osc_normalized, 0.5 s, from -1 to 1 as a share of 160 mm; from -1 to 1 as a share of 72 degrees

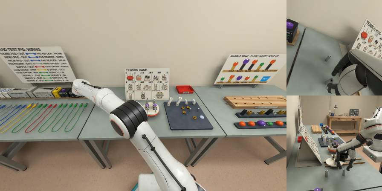R 624 479 45, 0 0 -100, 88 -47 0, 13, tips 21 41 177, 22 91 178, 9 62 105, -14 57 94, -30 55 84. Base. Camera 28 160 620, 78 1 -62, 1 -100 0

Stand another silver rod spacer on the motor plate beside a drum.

[0.000, -0.004, -0.077, 0.000, 0.000, 0.000, 0.83, 0.000, 0.022, 0.000, 0.001, -0.019, 0.000, 0.000, 0.000, 0.000, 0.000, 0.000, 0.000, 0.000, 0.000, 0.000, 0.000, 0.000, 0.000]
